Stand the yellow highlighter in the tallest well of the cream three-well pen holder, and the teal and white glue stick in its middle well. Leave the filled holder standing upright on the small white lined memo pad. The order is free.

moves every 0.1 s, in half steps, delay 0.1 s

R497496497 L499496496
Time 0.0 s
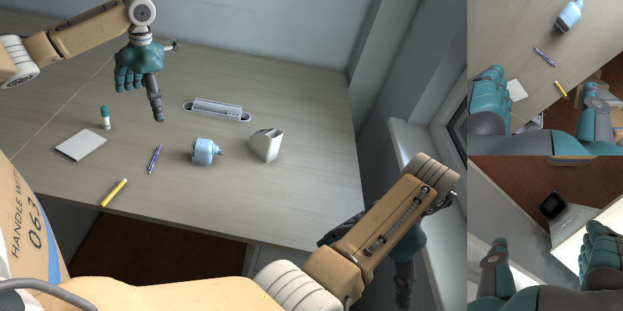C542 R589665353500600500443500582157t500404681i543593684m514593684r486593684l457593684e525610299 L447654477500600499556500417156t500597680i543407683m514407683r486407683l457407683e378611436

R499496496
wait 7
L501496496
L514500497503500497500
L531504498506498494500
L550512498509498489500
L566518497512498485500
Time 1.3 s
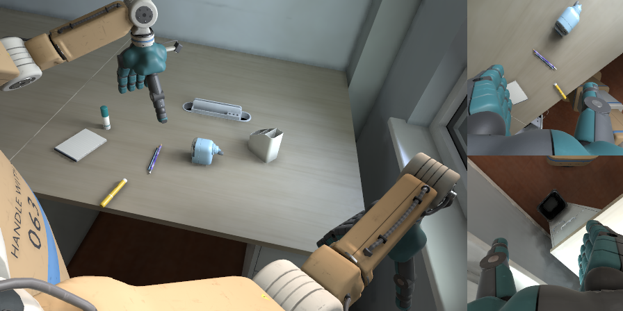C542 R589665353500600500443500582157t500404681i543593684m514593684r486593684l457593684e525610299 L452655477503600502557500418156t500597680i543407683m514407683r486407683l457407683e382614435

L573518497512498485500
L575516496511498484500
L571514498513498483500
L569512498513496483500
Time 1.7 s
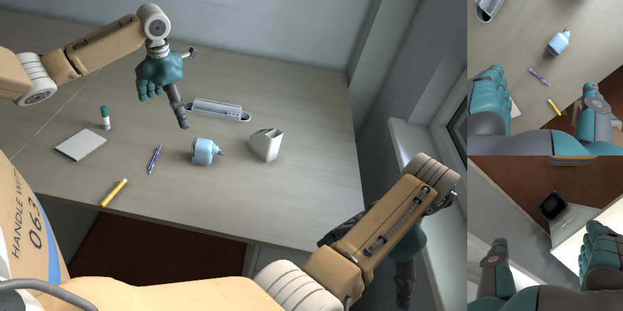C542 R589665353500600500443500582157t500404681i543593684m514593684r486593684l457593684e525610299 L466660478513599509558500419156t500597680i543407683m514407683r486407683l457407683e389619431

L569514498513496483500
L570518500513498483500
L571518499513498483500
L571516499513496483500
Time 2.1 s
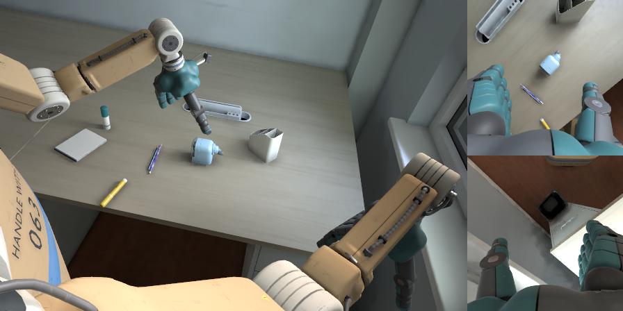C542 R589665353500600500443500582157t500404681i543593684m514593684r486593684l457593684e525610299 L482664478524595519560500420156t500597680i543407683m514407683r486407683l457407683e398625425

L571514498513496483500
L571514498513498483500
L571516499514498485500
L573518499513496483500
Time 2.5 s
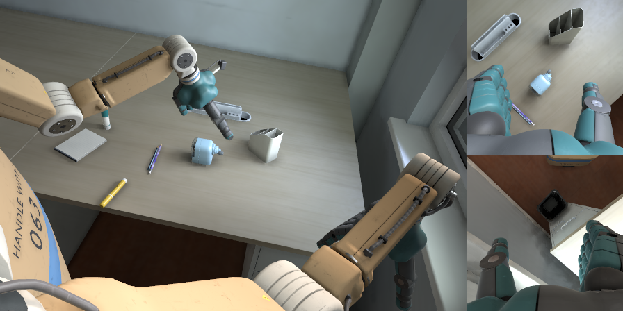C542 R589665353500600500443500582157t500404681i543593684m514593684r486593684l457593684e525610299 L500669479535589528562500421156t500597680i543407683m514407683r486407683l457407683e409630417

L573518497513496483500
L570518496513498483500
L570516496515498482500
L565512498514496485500
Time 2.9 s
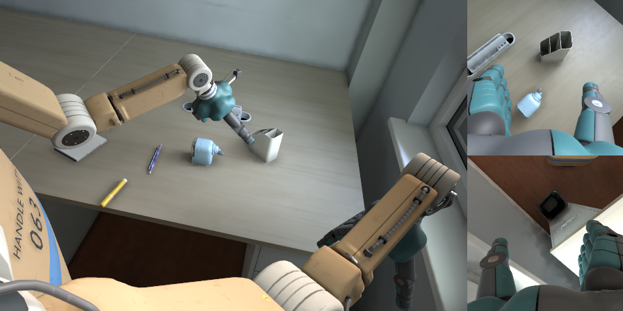C542 R589665353500600500443500582157t500404681i543593684m514593684r486593684l457593684e525610299 L515673479544583536563500423156t500597680i543407683m514407683r486407683l457407683e416632412

L552510498510496486500
L537508498509498489500
L518502496
L503496497
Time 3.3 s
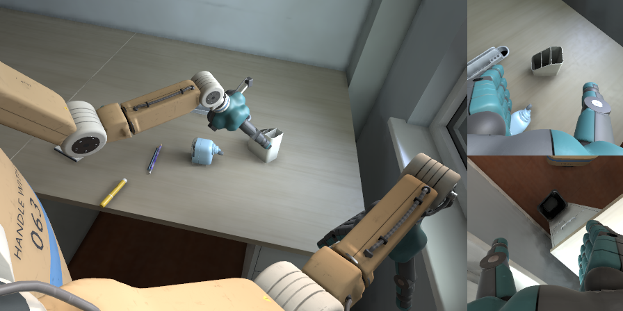C542 R589666353500600500443500582157t500404681i543593684m514593684r486593684l457593684e525610299 L528677480551575543565500424156t500597680i543407683m514407683r486407683l457407683e423633406

hold
hold
hold
hold
L497494497
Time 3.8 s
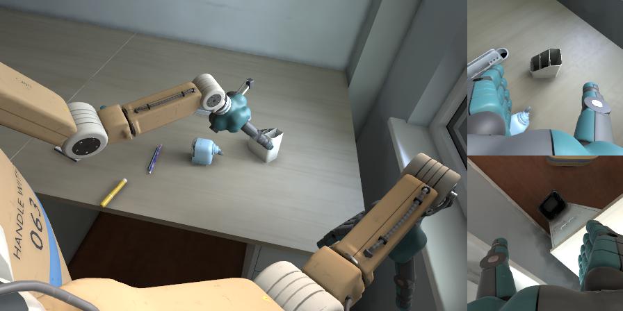C542 R589666353500600500443500582157t500404681i543593684m514593684r486593684l457593684e525610299 L528677480551574543565500424156t500597680i543407683m514407683r486407683l457407683e423633406

L497492497
hold
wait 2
R497498497
R497500497
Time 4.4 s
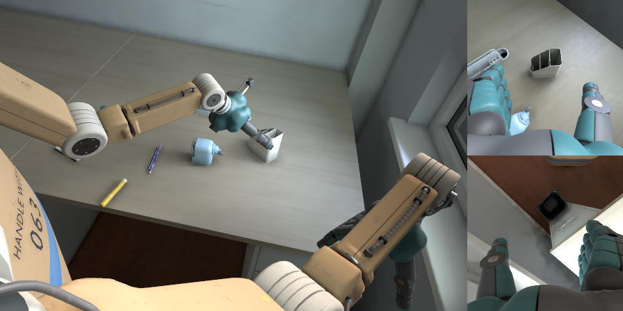C542 R589665353500600500443500582157t500404681i543593684m514593684r486593684l457593684e525610299 L528676480551574543565500424156t500597680i543407683m514407683r486407683l457407683e423633406

R497504497e505496509 L497494497e511500507
R497510497e505502509 Le511506507
R497514497e505506509 Le511508509
R497516497e505506509 Le512510511
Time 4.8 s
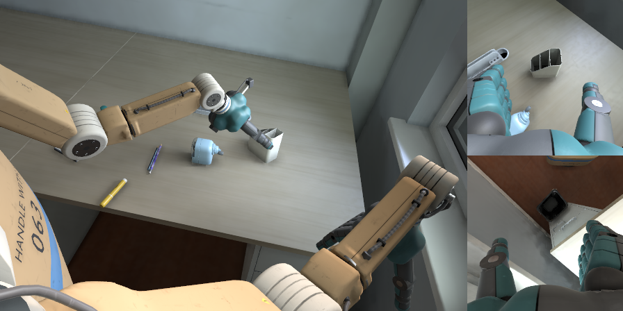C542 R589668352500600500443500582157t500404681i543593684m514593684r486593684l457593684e525613299 L528676479551574543565500424156t500597680i543407683m514407683r486407683l457407683e423635407

R497520497e505512509 L499494498e512512511
R497524497e505516509 Le512516511
R497528497e505518509 Le513518513
R497532497e507522508 Le513522513
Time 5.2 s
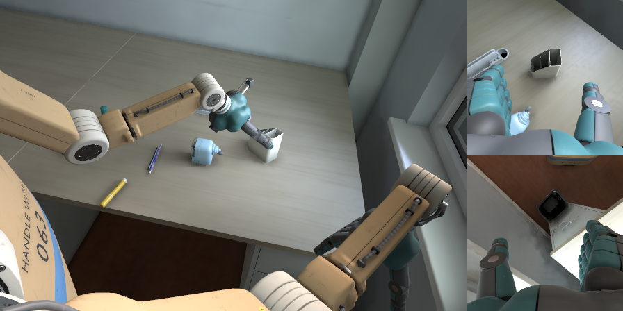C542 R589674353500600500443500582157t500404681i543593684m514593684r486593684l457593684e525620299 L528676479551574543565500424156t500597680i543407683m514407683r486407683l457407683e423641408

R497534497e507524508 Le513524515
R497536497e507526508 Le513524515
R497536497e505528509 L499494498e513524515
R497538497e505528509 Le516524516
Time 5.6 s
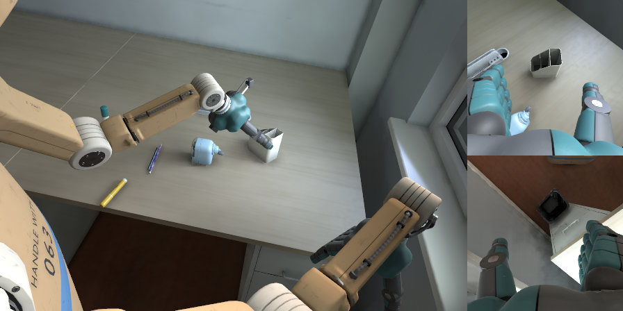C542 R589681352500600500443500582157t500404681i543593684m514593684r486593684l457593684e525626299 L528676479551574544565500424156t500597680i543407683m514407683r486407683l457407683e423646410

R497540497e505528509 Le516524516
R497542499e505530509 Le516524516
R497542497e505530509 Le516524516
R497540497e507530508 Le516522516
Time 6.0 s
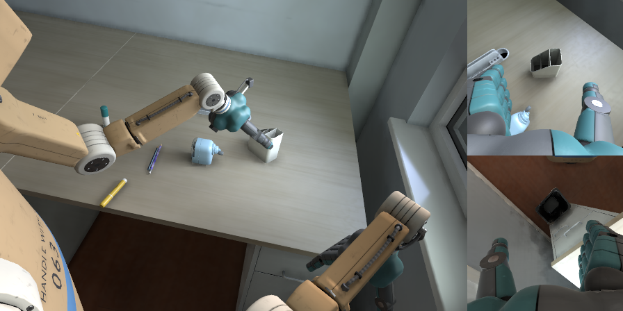C542 R589691353500600500443500582157t500404681i543593684m514593684r486593684l457593684e525636299 L528676479551574544565500424156t500597680i543407683m514407683r486407683l457407683e424653413

R499538496e507528508 Le516522516
R499538496e507530508 Le516522516
R497534497e507530508 Le516522516
R497532499e507530508 L499496498e516520516
